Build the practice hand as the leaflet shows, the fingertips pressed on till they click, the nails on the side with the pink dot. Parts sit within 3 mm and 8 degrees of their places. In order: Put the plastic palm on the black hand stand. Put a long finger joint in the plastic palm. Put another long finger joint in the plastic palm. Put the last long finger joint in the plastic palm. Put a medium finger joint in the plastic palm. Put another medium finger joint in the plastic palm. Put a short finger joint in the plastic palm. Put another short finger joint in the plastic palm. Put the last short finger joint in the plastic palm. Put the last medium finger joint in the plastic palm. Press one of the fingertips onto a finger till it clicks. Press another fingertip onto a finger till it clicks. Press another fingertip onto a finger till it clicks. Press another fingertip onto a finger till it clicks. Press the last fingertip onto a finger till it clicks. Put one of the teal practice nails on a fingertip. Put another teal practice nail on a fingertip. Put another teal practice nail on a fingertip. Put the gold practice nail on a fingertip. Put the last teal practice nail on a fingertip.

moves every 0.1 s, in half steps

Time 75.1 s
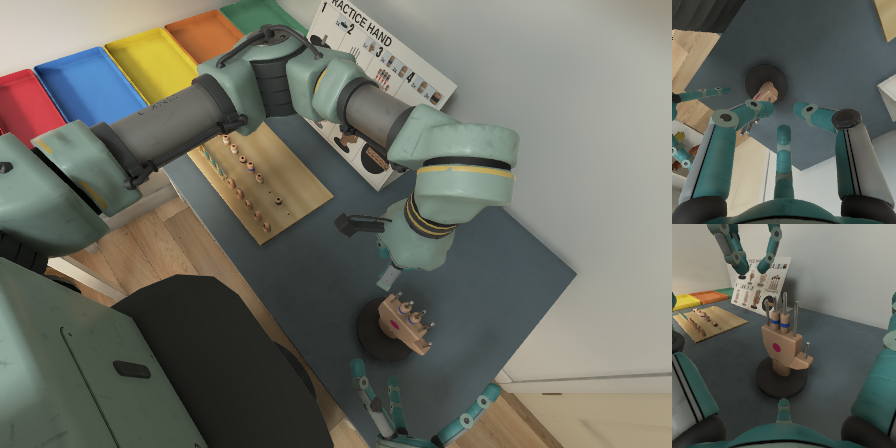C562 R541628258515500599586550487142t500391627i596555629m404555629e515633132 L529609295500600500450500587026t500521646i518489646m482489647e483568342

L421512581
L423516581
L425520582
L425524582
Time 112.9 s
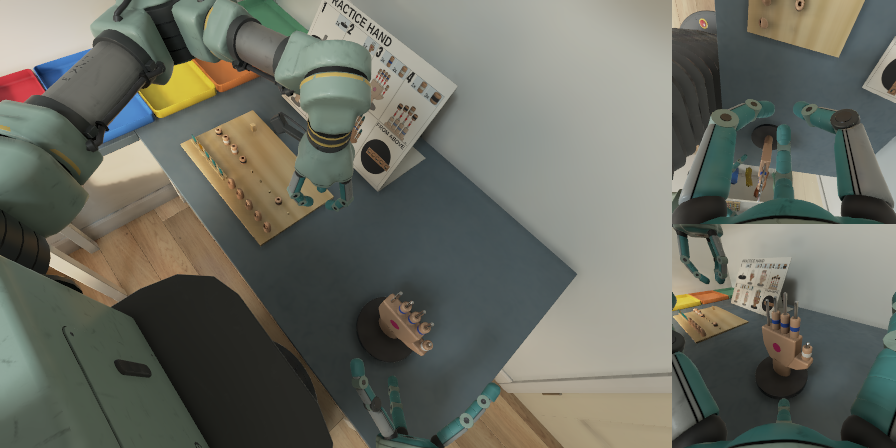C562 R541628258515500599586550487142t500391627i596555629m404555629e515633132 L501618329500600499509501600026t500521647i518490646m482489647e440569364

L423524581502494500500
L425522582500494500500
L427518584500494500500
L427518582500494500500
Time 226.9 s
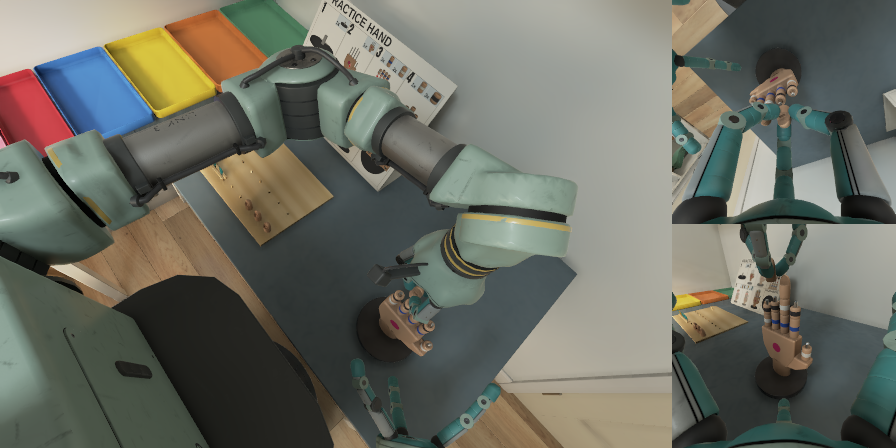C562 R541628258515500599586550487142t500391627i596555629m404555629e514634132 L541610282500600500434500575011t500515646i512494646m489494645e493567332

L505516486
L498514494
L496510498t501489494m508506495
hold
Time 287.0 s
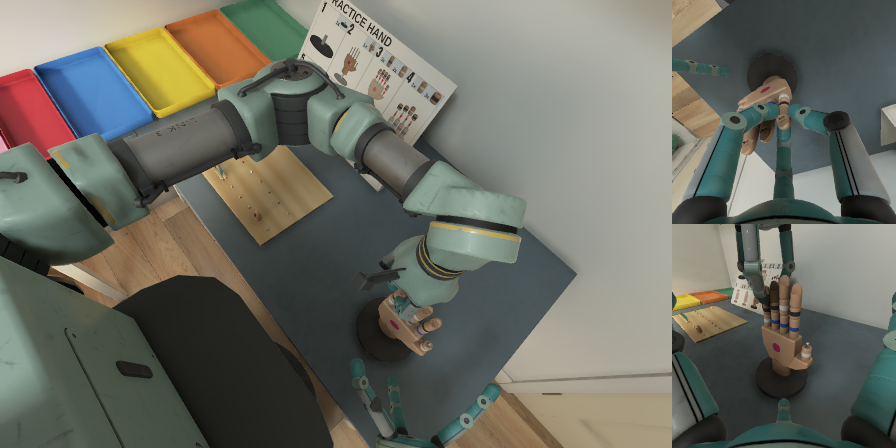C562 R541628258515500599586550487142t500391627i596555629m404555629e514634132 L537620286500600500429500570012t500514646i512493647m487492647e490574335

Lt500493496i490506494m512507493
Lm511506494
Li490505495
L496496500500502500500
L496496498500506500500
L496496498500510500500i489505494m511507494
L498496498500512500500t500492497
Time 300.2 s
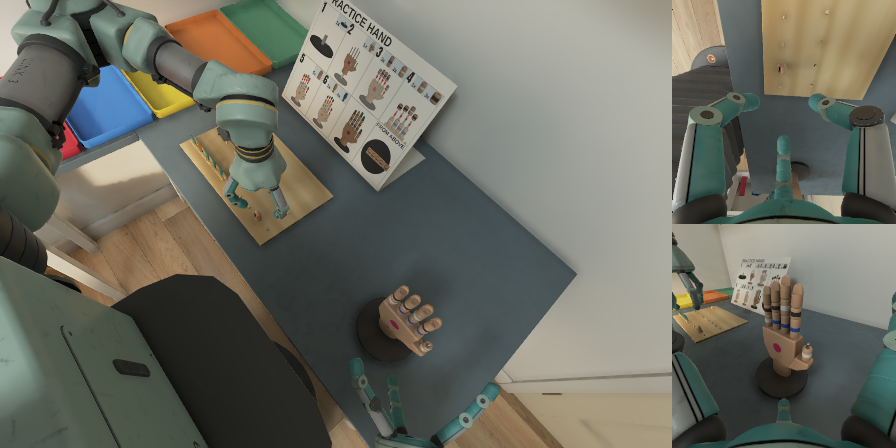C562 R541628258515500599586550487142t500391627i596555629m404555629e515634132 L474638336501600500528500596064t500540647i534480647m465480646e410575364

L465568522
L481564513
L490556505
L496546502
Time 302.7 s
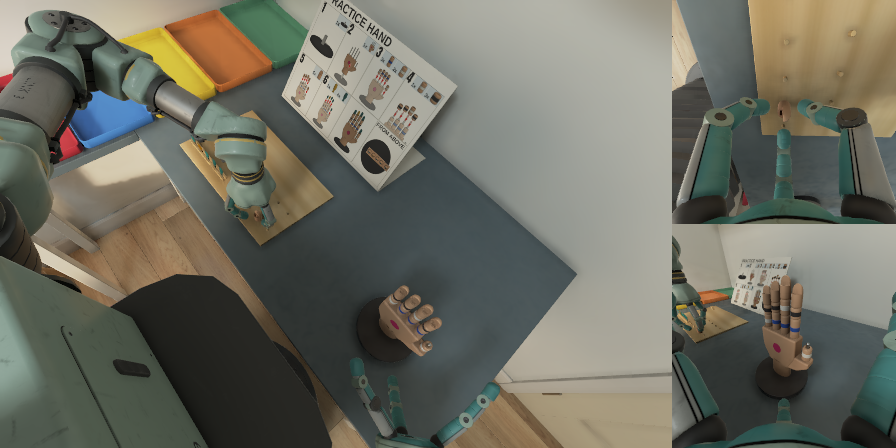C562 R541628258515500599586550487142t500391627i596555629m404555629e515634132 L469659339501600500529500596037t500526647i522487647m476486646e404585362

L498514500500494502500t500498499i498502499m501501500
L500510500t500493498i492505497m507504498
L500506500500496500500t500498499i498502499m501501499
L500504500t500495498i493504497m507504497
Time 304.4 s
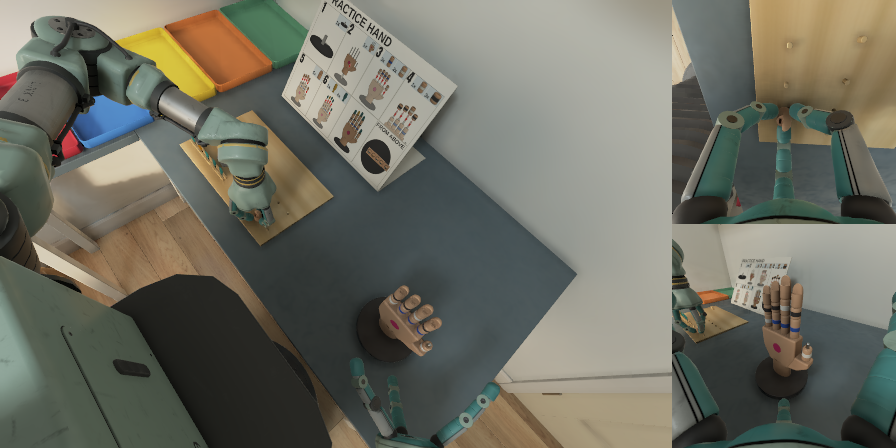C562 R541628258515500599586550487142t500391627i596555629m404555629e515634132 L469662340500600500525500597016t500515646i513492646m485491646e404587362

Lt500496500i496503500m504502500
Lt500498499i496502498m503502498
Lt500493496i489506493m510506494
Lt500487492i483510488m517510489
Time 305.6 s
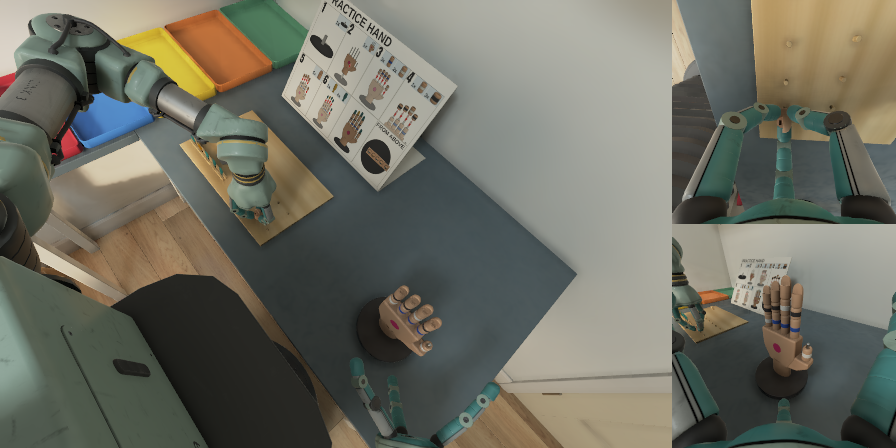C562 R541628258515500599586550487142t500391627i596555629m404555629e515634132 L469660340500600500525500597011t500513645i511494645m487493646e404586362

L498456500
L500448500
L502438496
L506428496
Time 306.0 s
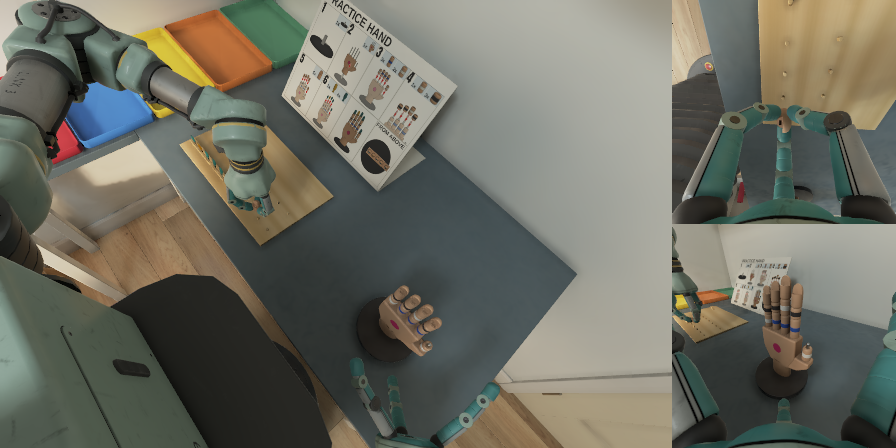C562 R541628258515500599586550487142t500391627i596555629m404555629e515634132 L469650340500600500525500597011t500513645i511494645m487493646e404582363

L513418489
L521412481i483508490m518509489e531458510
L540410470
L556412463500502500500
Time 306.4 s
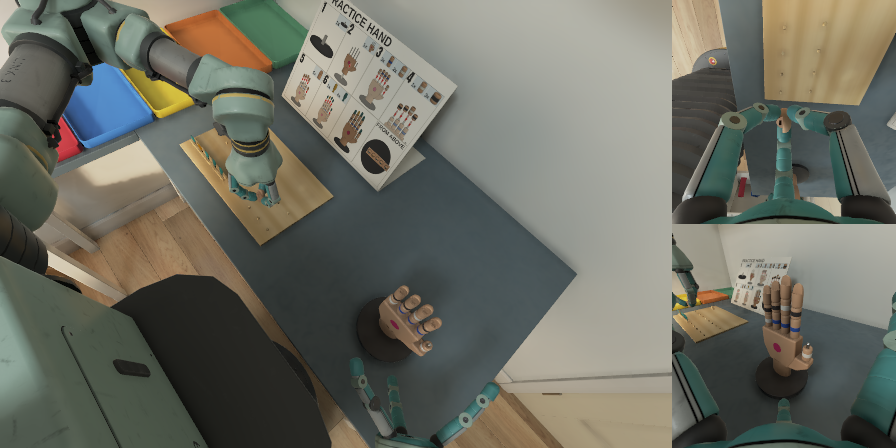C562 R541628258515500599586550487142t500391627i596555629m404555629e514634132 L474634336500600500525500597011t500513645i511494646m487493646e409574364

L571422454
L579432449
L584442441500502502500
L584444439500502500500
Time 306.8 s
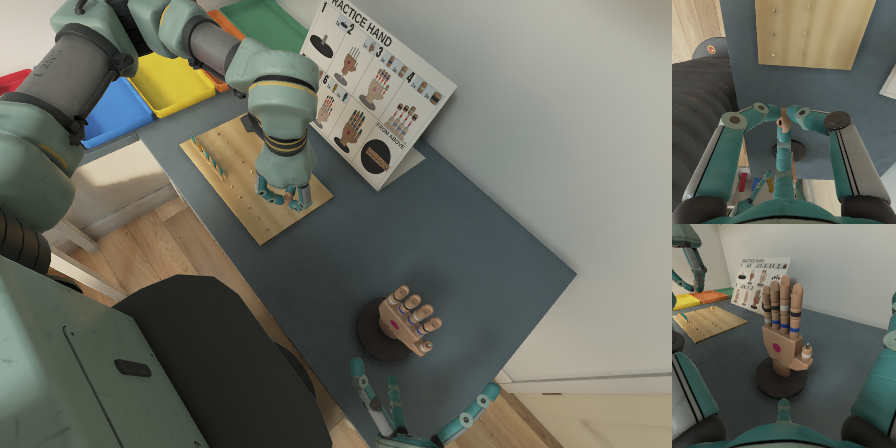C562 R541628258515500599586550487142t500391627i596555629m404555629e514634132 L490621327499600500527500596011t500513645i511493646m487493646e429568365

L584446435
L584448435500502500500
L582450433500504500500
L580454433
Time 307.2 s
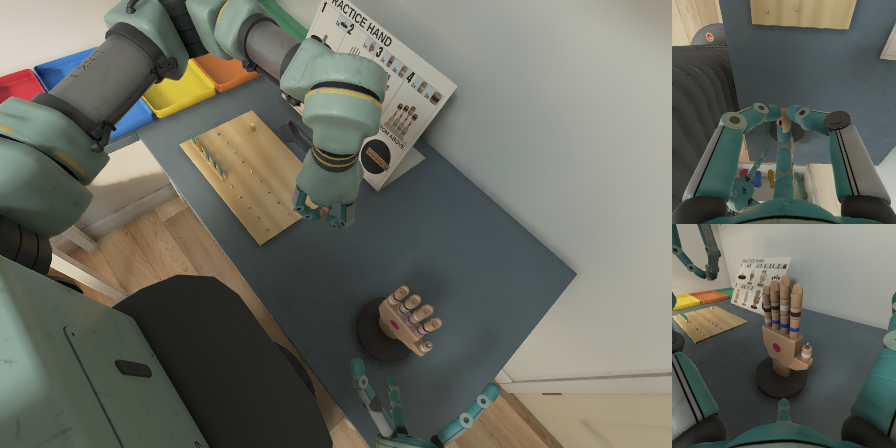C562 R541628258515500599586550487142t500391627i596555629m404555629e514634132 L506612314499600500528500596011t500513645i511493646m487493646e451563360

L584456433
L586462431498502498500
L587466427
L583472423500502498500
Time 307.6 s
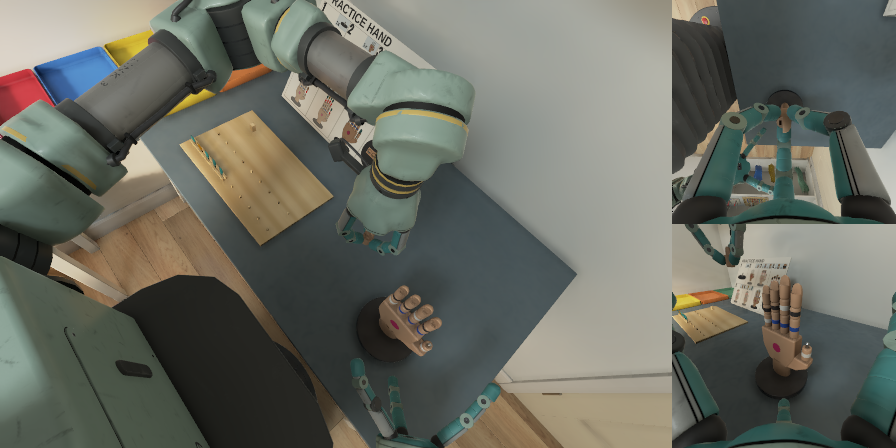C562 R541628258515500599586550487142t500391627i596555629m404555629e514634132 L523605301499600499529501596011t500513645i511493646m487492646e470557351

L581478417500502498500
L582486411
L580492411500502498500
L577496413500502498500
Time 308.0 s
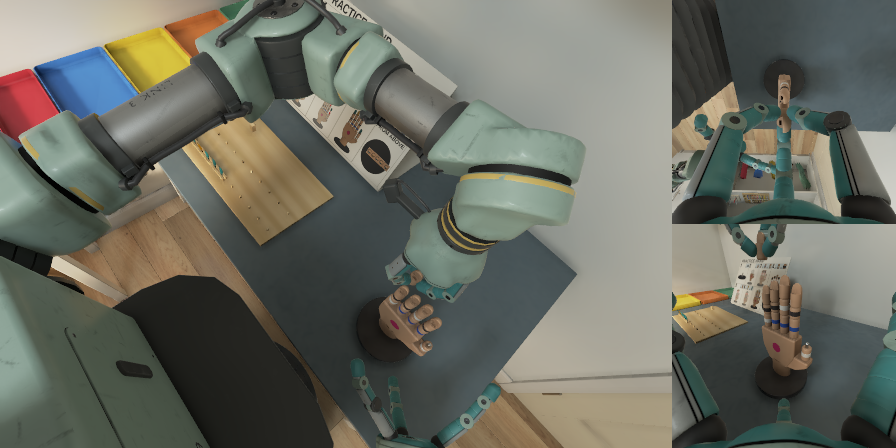C562 R541628258515500599586550487142t500391627i596555629m404555629e514634132 L539603285499600500530500595011t500513645i511493646m487492646e488554336

L575498416500502498500
L569502420500502498500
L554522433
L539544450
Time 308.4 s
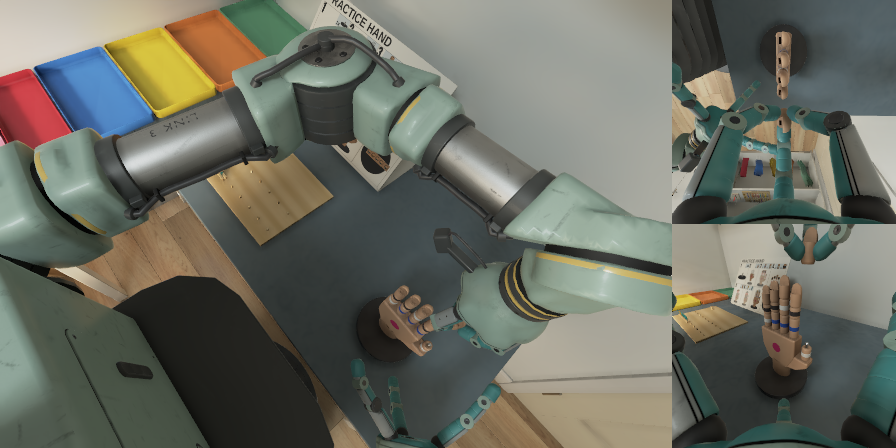C562 R541628258515500599586550487142t500391627i596555629m404555629e514634132 L551606270499600500532500595011t500513645i511493645m487492646e500554320

L518564473
L505570488
L496568498e504558502
Re506492498 L496560500e502554502
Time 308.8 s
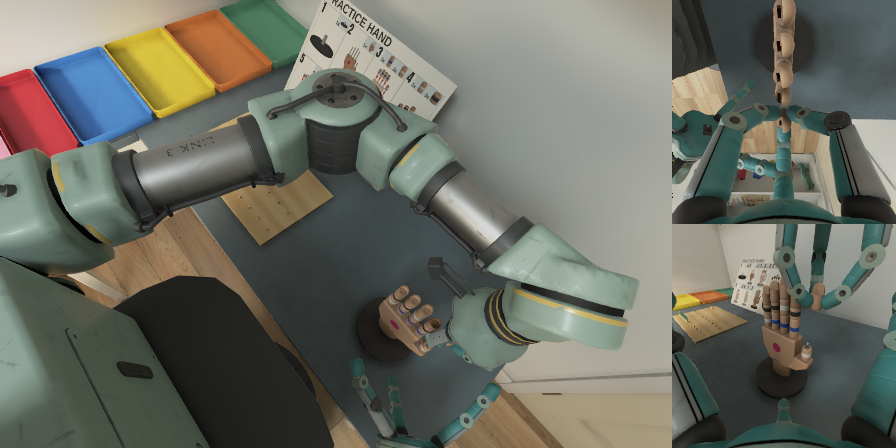C562 R541628258515500599586550487142t500391627i596555629m404555629e514635132 L553619268500600500532500595011t500513645i511493645m487492646e503563317

L496554500t499488494m519510488
L496546500
L494538500
L496526502
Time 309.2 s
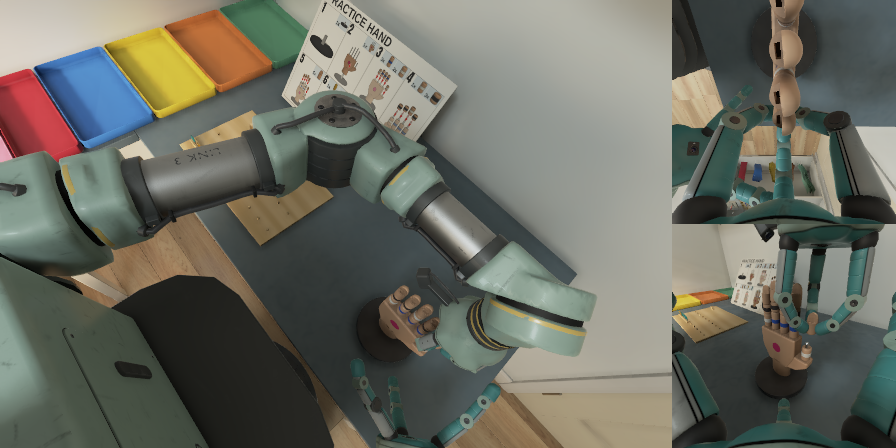C562 R541628258515500599585550487142t500391627i596555629m404555629e514633132 L553628268500600500532500595011t500513645i511493645m487492646e503570317

L496516502
L498510504
L498504502
hold
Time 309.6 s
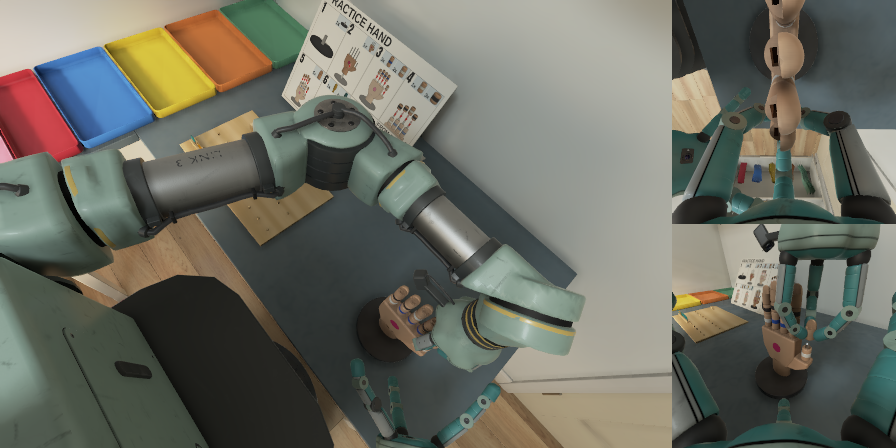C562 R541628258515500599586550487142t500391627i596555629m404555629e514633132 L553630268500600500531500595011t500513645i511493645m487492646e502572317

L496498500
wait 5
L496498502
hold
hold
hold
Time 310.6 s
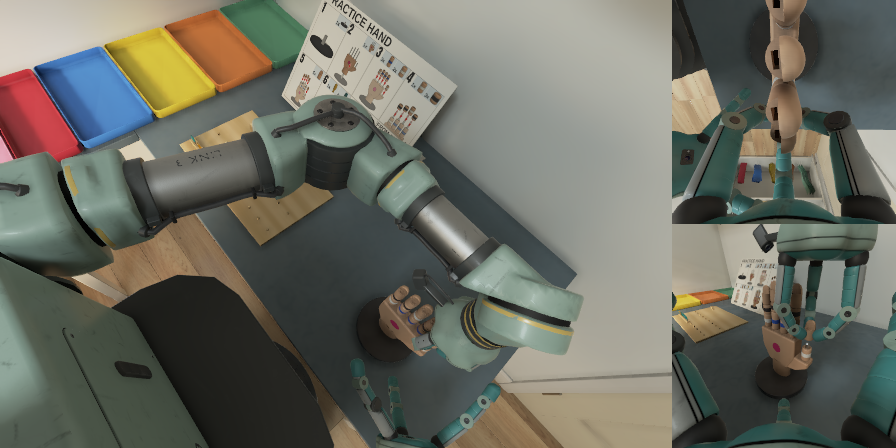C562 R541628258515500599586550487142t500391627i596555629m404555629e514633132 L553630269500600500531500595011t500513645i511493645m487492646e502572318

hold
L496500502
L496502502
L496504500
L496504500
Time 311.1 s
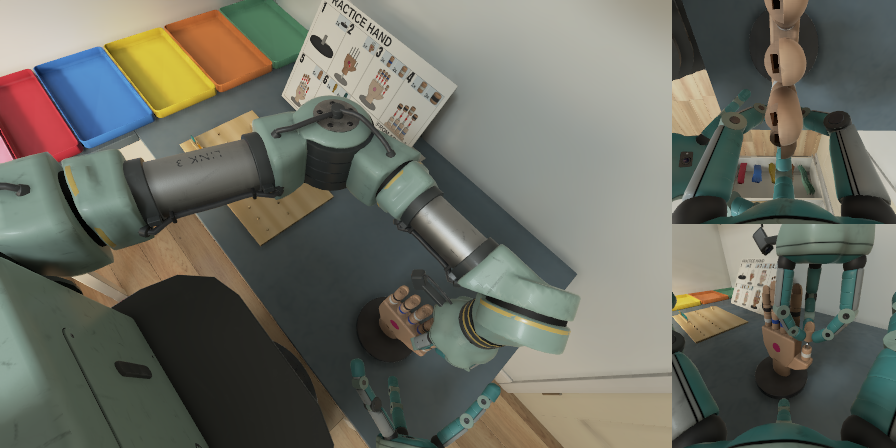C562 R541628258515500599586550487142t500391627i596555629m404555629e514633132 L552631269500600500531500595011t500513645i511493645m487492646e502573318

L496504500
L498504500
L498504500
L496502500
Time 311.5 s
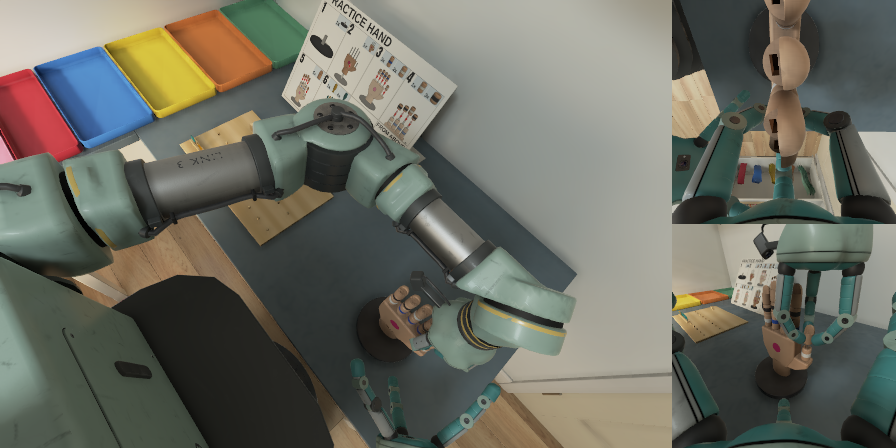C562 R541628258515500599586550487142t500391627i596555629m404555629e514633132 L553632269500600500531500595011t500513645i511493645m487492646e502574318

L496500502t499488494i483507490m518511488
hold
hold
hold
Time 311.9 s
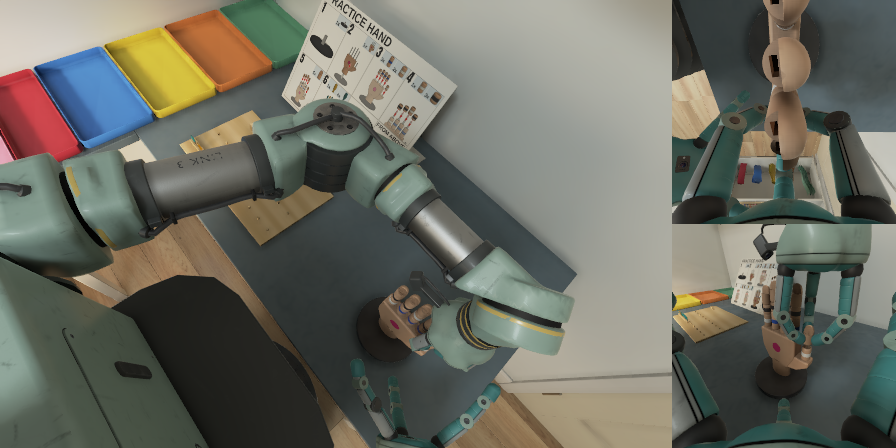C562 R541628258515500599586550487142t500391627i596555629m404555629e514633132 L552632269500600500532500595011t500513645i510493645m487493645e502574318

hold
L496500500
L496502500
hold
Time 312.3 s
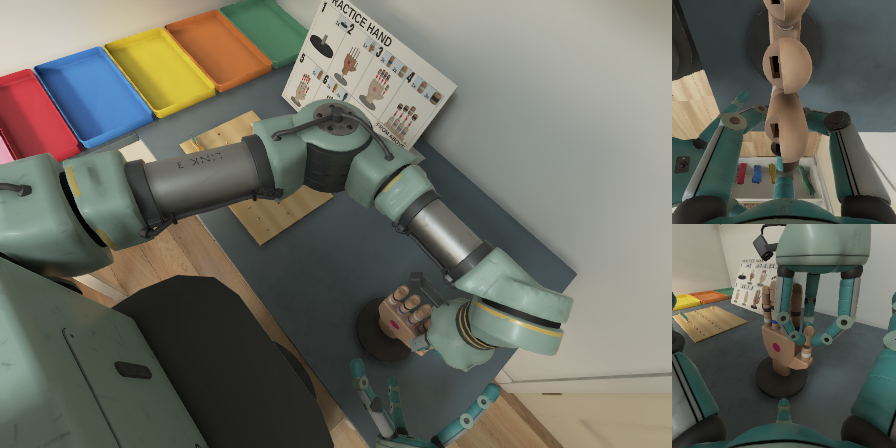C562 R541628258515500599586550487142t500391627i596555629m404555629e514633132 L552633269500600500531500595011t500513645i510493645m486493645e502574318

L496504502t499488494i485508491
L496504502
L496506502
hold
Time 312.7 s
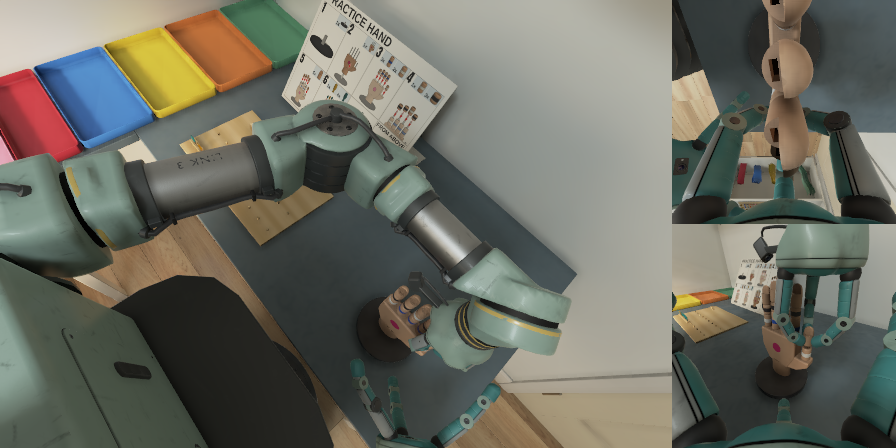C562 R541628258515500599586550487142t500391627i596555629m404555629e514633132 L552633269500600500531500595011t500513645i510493645m486493645e502575318

L496506500t499488494i485509491m519509489
L496506500
L496508500
hold
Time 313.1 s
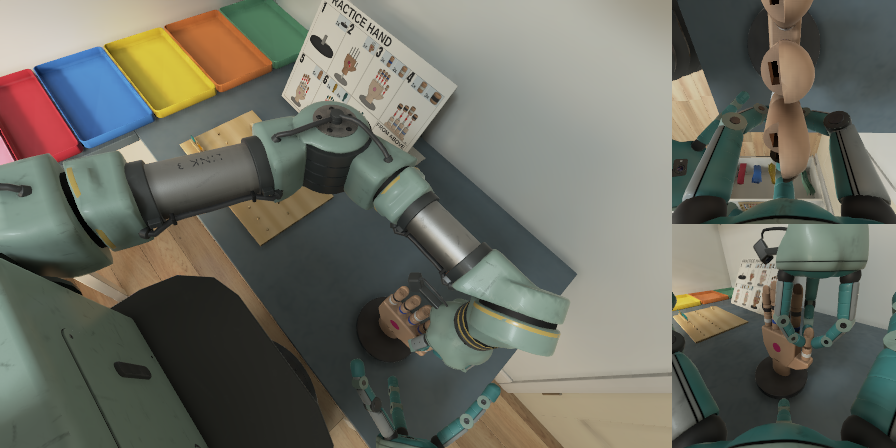C562 R541628258515500599586550487142t500391627i596555629m404555629e514634132 L552634269501600500531500595011t500513645i510493645m487493645e502575318

L496508502
L498510502t499488494i485509491
L498510500t499488494
L496508500t499488494
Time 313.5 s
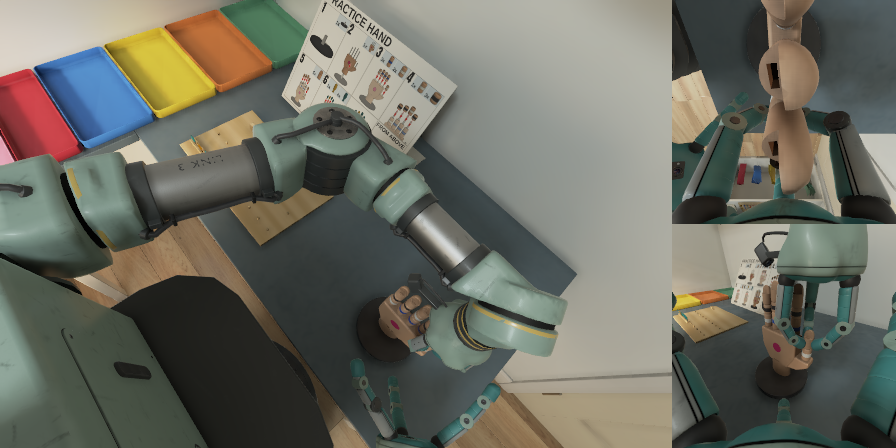C562 R541628258515500599586550487142t500391627i596555629m404555629e514634132 L553635268500600500532500595010t500513645i510493645m487492645e502576318

L496508500t499488494
Lt499488494
L496508502t499488494
Lt499488494
Lt499488494
Lt498489494
Lt498489494i486509491
L494506502t498489494
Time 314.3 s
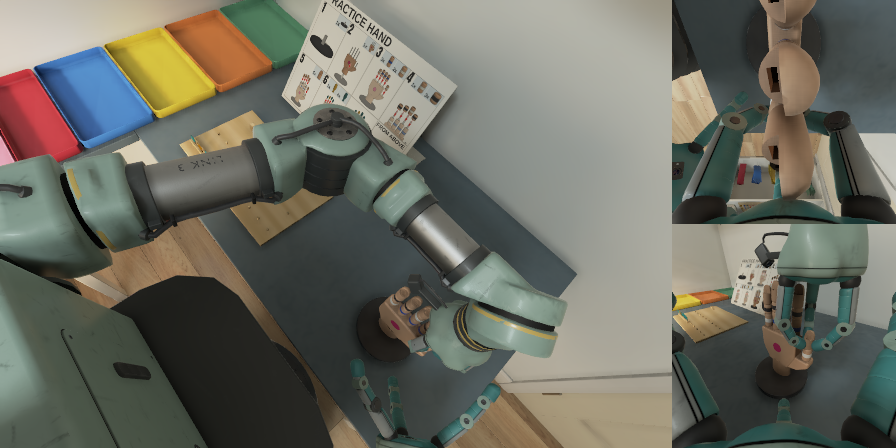C562 R541628258515500599586550487142t500391627i596555629m404555629e514634132 L553635268501600500532500595010t500512645i510493645m487492645e502576318

L494502502t498489494
Lt498489495
L496500502t498489494
L496498502t498489494
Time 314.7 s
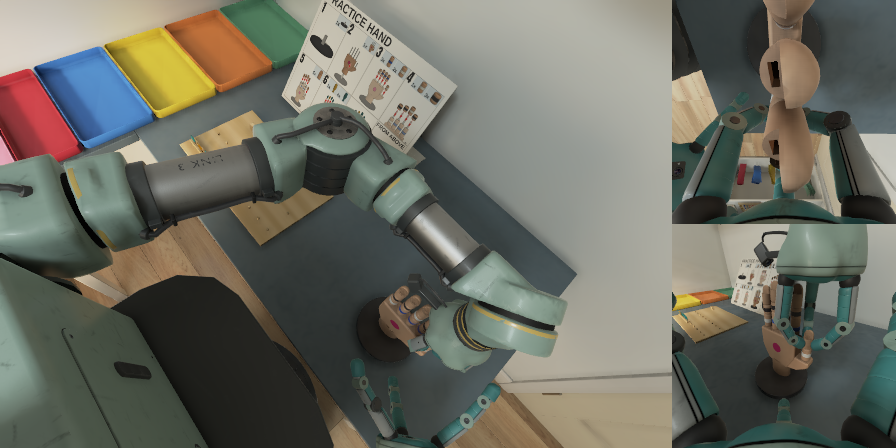C562 R541628258515500599586550487142t500391627i596555629m404555629e514634132 L552635269500600500531500595010t500513645i510494645m487492645e502575318

Lt498488494
L496498500t498488494m519510488
L496496500t498488494
Lt498488494i486508492
L496498500t498488494
Lt498488494m520510488
Lt498488494
Lt498488494
Lt498488494
Lt498488494
Lt498488494
Lt498488494
Lt498488494
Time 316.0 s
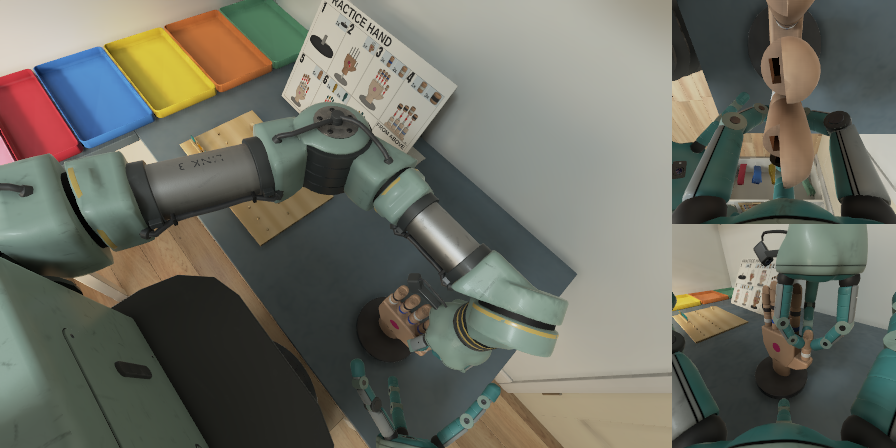C562 R541628258515500599586550487142t500391627i596555629m404555629e514633132 L552634269500600500531500595011t500513645i510493645m487492645e502575318

L496496500t498488494
Lt498488494
L498494500t498488494
L498492502t498488494
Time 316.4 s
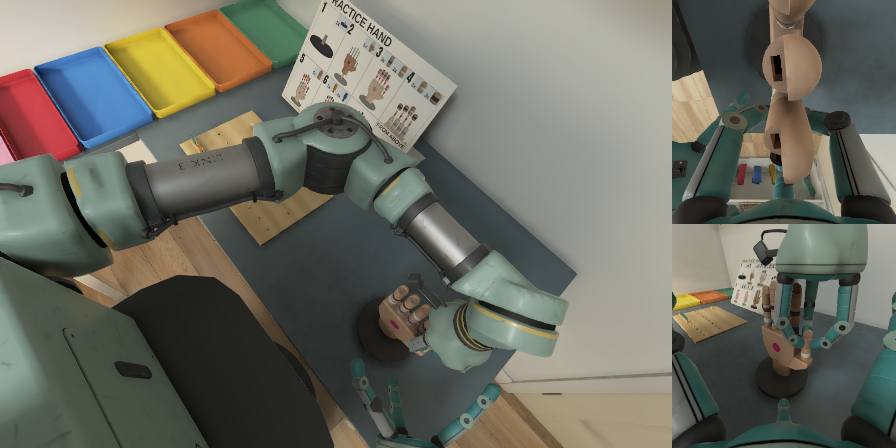C562 R541628258515500599586550487142t500391627i596555629m404555629e514634132 L552634269500600500531500595011t500513645i511494646m487492645e502575318

Lt498488494m520511487
Lt498488493
Lt498488493
Lt498488494
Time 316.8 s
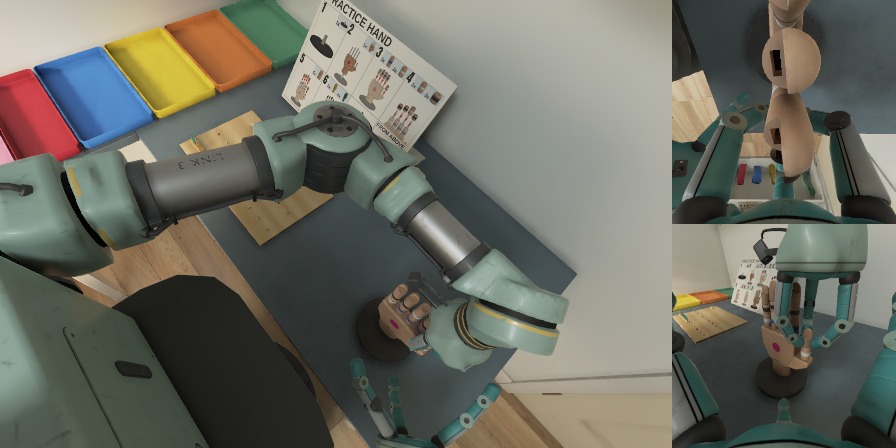C562 R541628258515500599586550487142t500391627i596555629m404555629e514633132 L552634269500600500531500595011t500513646i511494646m487493645e502575318

Lt498488494
Lt498488494
Lt498488494
Lt498488494
Lt498488494
Lt498488494
Lt498487494
Lt498487494
L498496498t498487493
L498498496t498488493
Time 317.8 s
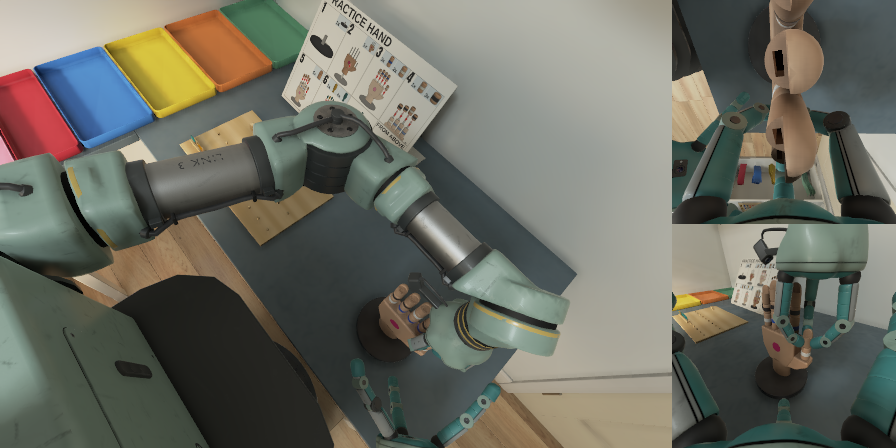C562 R541628258515500599586550487142t500391627i596555629m404555629e514633132 L552634269500600500531500595011t500513646i511494646m487492645e502575318

Lt498488493
L498498498t498488493
L498498500t498488493
Lt498488494
Lt498488494
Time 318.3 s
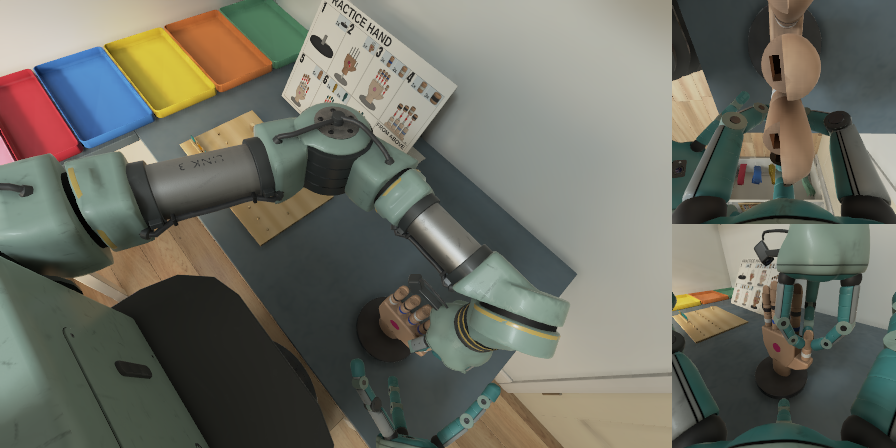C562 R541628258515500599586550487142t500391627i596555629m404555629e514633132 L552634268500600500531500595011t500513645i511494646m487492645e502575317

Lt498488494
Lt498488494
Lt498488494
Lt498488494i485507492
Lt499491495i489505494m515509491
Lt500497498i496502498m505503497
Lt500501500i501500500m499500500
Lt500502500i502499500m498499500
Lt500502500i502499500m498498500
hold
Lt500501500
Lm501501500
Lt500501500i502499500m501500500
L498498500t500502500i503498500m500500501
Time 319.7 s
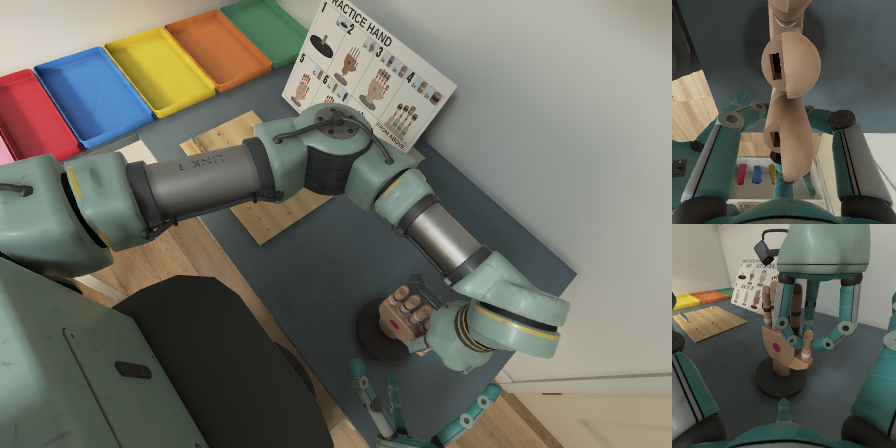C562 R541628258515500599586550487142t500391627i596555629m404555629e514633132 L553634268500600500531500595018t500517646i515492646m485491646e502575317

Lt500502501m499499501
L498496498t500502501
L498494500
L498488500m499500500
L498486502
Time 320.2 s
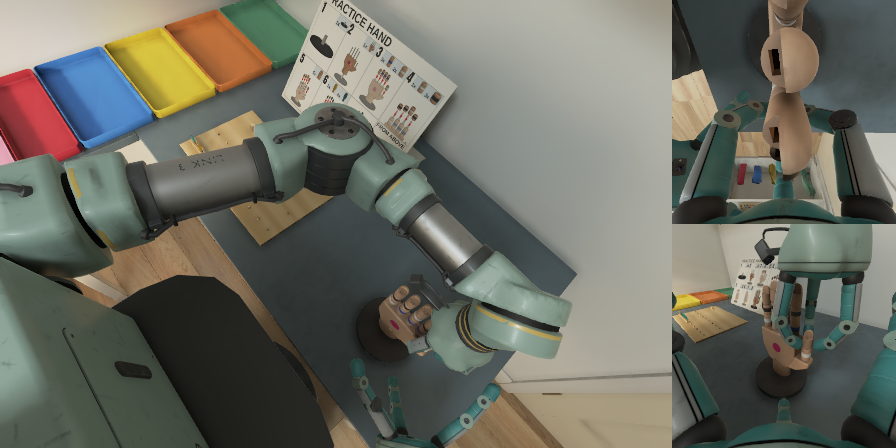C562 R541628258515500599586550487142t500391627i596555629m404555629e514633132 L553634268500600500532500595021t500519647i516491646m484490646e502575317

L496482502
L496480502
L496484500
L496492500
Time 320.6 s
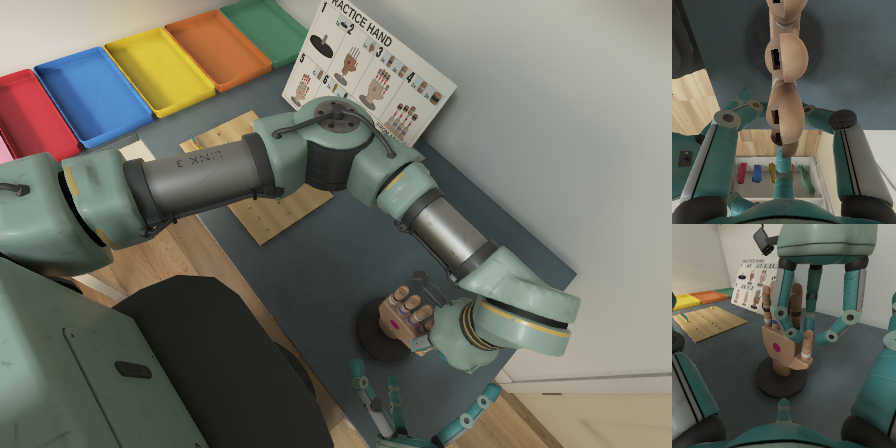C562 R541628258515500599586550487142t500391627i596555629m404555629e514633132 L553631268500600500531500595022t500519647i516491646m483490646e502573318

hold
hold
L498494500t500505500i504498500m496498500
L498490500t500513500i511493500m489494500
L498482500t500517500i515491500m485491500
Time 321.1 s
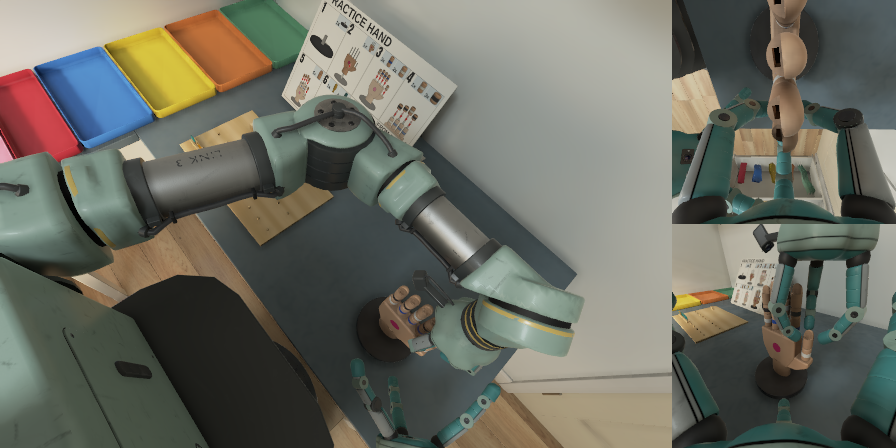C562 R541628258515500599586550487142t500391627i596555629m404555629e514633132 L553630268500600500531500595035t500527647i522487646m478487646e502572317

L498478502
L498470502500502500500
L496464504
L491458509500500500500
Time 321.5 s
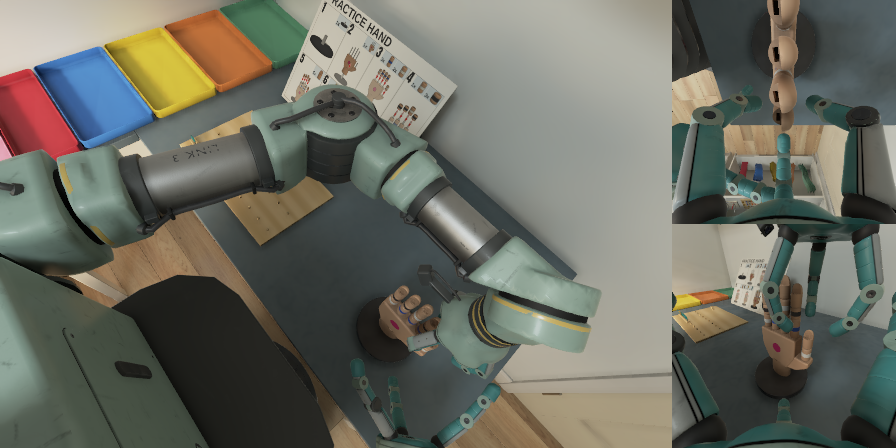C562 R541628258515500599586550487142t500391627i596555629m404555629e514633132 L553625269500600500532500595057t500537647i532482646m468481646e502569318

L485456517500498500500
L479462523498496500500
L476470525498496500500
L477476523500494500500
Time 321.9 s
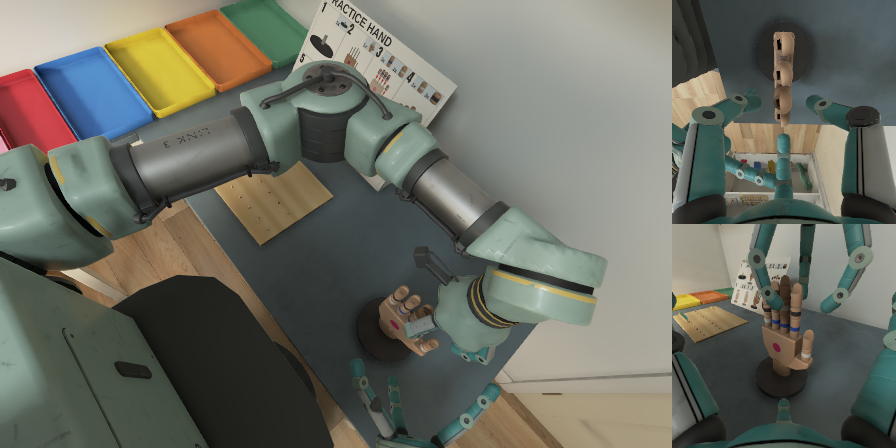C562 R541628258515500599586550487142t500391627i596555629m404555629e514633132 L549618273500600499530501595058t500537647i532481646m468481646e500564322

L479478519
L483484515500496500500
L485488511
L489490509500498500500
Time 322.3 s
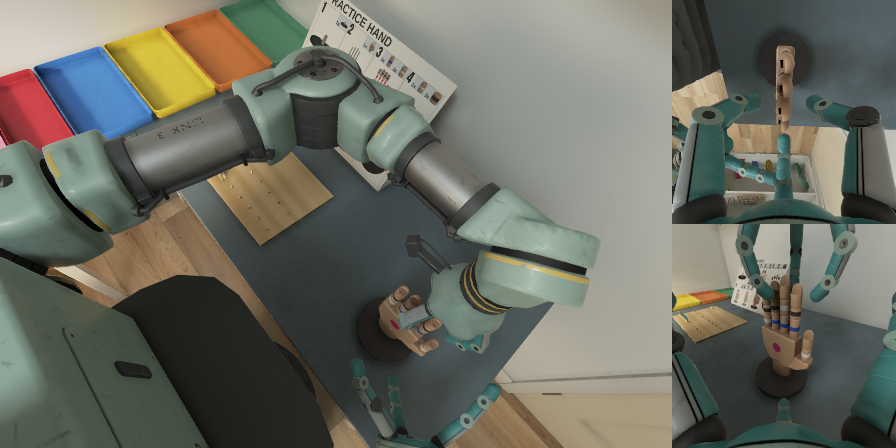C562 R541628258515500599586550487142t500391627i596555629m404555629e514633132 L547616275500600499528501596058t500537647i532481646m468481646e497563325

L492492508
hold
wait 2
Lt500492500i495503501
Lt500495502i496502501
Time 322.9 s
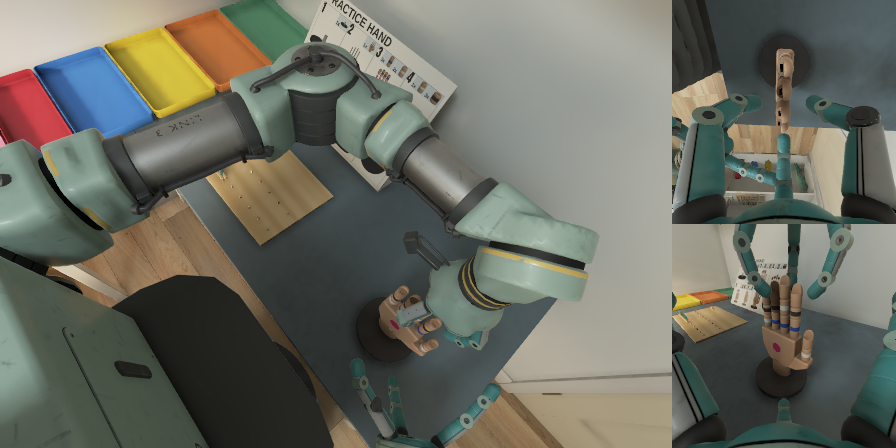C562 R541628258515500599586550487142t500391627i596555629m404555629e514633132 L546615276500600500527500596056t500536647i531482646m468481646e497562326

Lt500495502i496502501
Lt500495502i496502501
Lt500495502i496503501
Lt500495501
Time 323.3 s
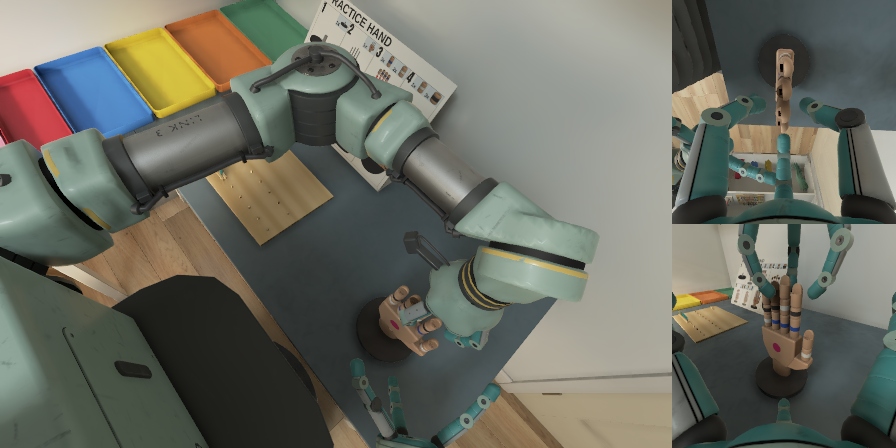C562 R541628258515500599586550487142t500391627i596555629m404555629e514633132 L546615276500600500527500596048t500528649i526484648m468481646e497562326

Lt500493501i496503501
Lt500491499i496502501
Lt500491499i496502501
Lt500490498i496502501
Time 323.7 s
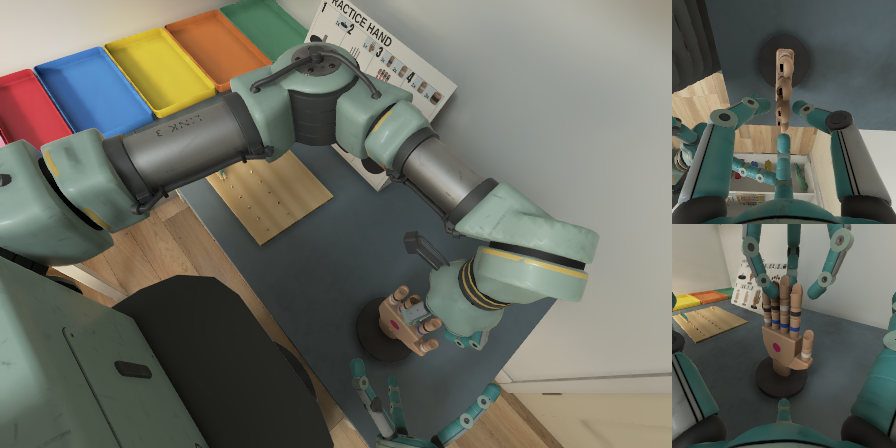C562 R541628258515500599586550487142t500391627i596555629m404555629e514633132 L546615276500600500527500596038t500519649i522487649m468481646e497562326

Lt500490498i496502501
Lt500491498i495503500
Lt500494498i494503499
Lt500492497i494504499
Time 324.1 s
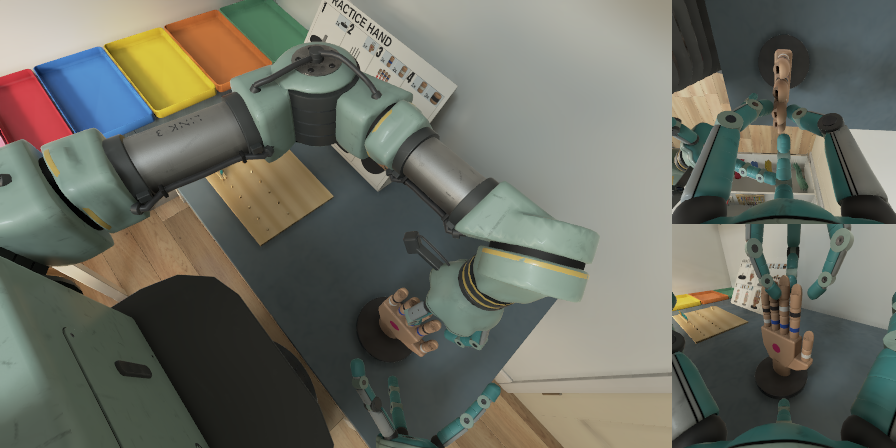C562 R541628258515500599586550487142t500391627i596555629m404555629e514633132 L546615276500600500527500596031t500511648i519488650m468481646e497562326

Lt500490495i494505498
L496496500t500488494
Lt500488493
Lt500488493
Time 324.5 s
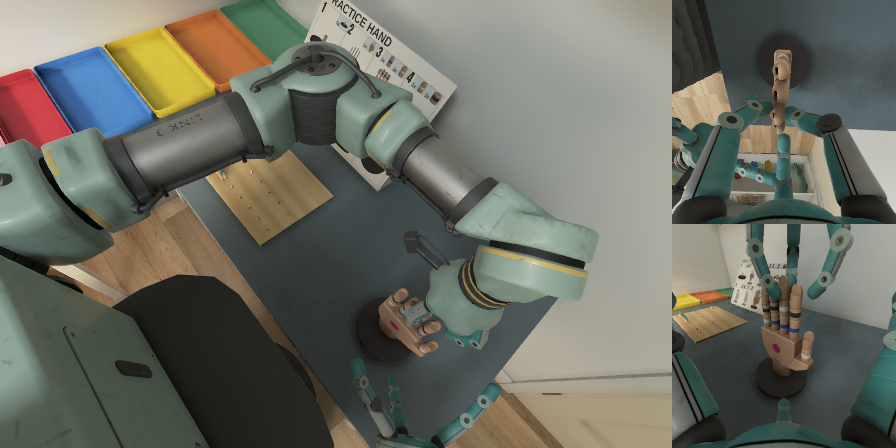C562 R541628258515500599586550487142t500391627i596555629m404555629e514633132 L546615276500600500527500596029t500508646i519487651m468481646e497562326

hold
hold
L496496500
L498496502
